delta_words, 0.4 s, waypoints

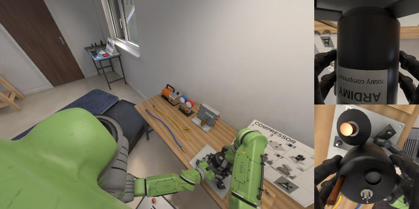R 378 647 200, 2 100 -1, -54 0 -84, 73, tips 19 -45 147, 18 44 147, -18 50 147, -18 -52 147. L 369 718 202, 88 32 35, -37 1 93, 88, tips 19 53 147, 18 -51 147, -18 -50 147, -18 53 147. Base. Camera 817, 0 69 72, 100 0 0

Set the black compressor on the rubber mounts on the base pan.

R left 4 up 8 away 1 tipaway 0 close 15t499524496i501461490m500454490r500545492 L left 3 up 5 near 1 tipright 1 close 15t499470497i500543492m500544492r500457494 B500500500
